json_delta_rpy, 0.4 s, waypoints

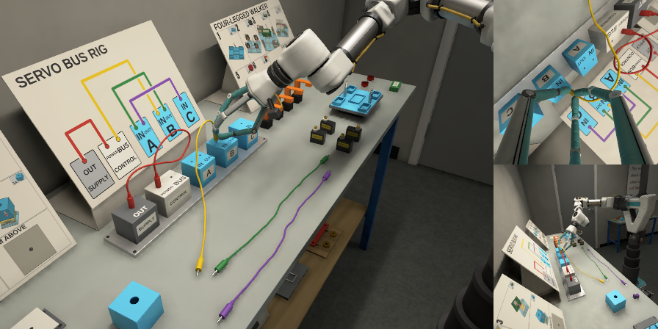R 686 -49 110, 66 24 -71, 67 23 70, 9, tips 0 -18 200, 5 0 194, -8 3 196. Base. Camera 215 674 610, 39 -72 -57, -88 -47 -1

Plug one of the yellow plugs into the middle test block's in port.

{"arm": {"position": {"x": -0.5, "y": -4.3, "z": -2.9}, "rotation": {"roll": 0.1, "pitch": -1.1, "yaw": 0.0}, "thumb": {"thumb_x": 0.0, "thumb_y": 0.1, "thumb_z": 0.0}, "index": {"index_x": -13.1, "index_y": -1.2, "index_z": -4.9}, "middle": {"middle_x": 12.4, "middle_y": -3.0, "middle_z": -4.9}}, "base": {"forward": -1.0, "left": 0.5, "turn_left": 0.0}}
